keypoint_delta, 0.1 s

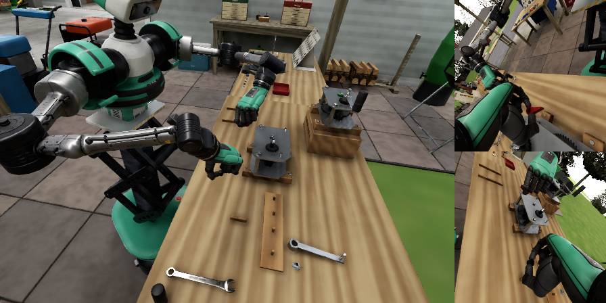R 8 457 465, 0 100 0, 77 0 63, 4, tips 18 33 107, 18 58 108, 7 45 62, -11 43 56, -22 42 51. L 92 425 681, 12 98 -14, 74 0 67, 6, tips 19 -32 107, 19 -60 108, 6 -45 63, -10 -43 56, -22 -42 51. Base. Camera 1447, 3 62 78, 100 -5 0

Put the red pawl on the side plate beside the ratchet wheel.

R501496503503501503496501497t500503499i501493496m500499501r500500500l500500500 L507499500494501491499501503t500496498i501507496m500500500r500500500l501501500 B500500500
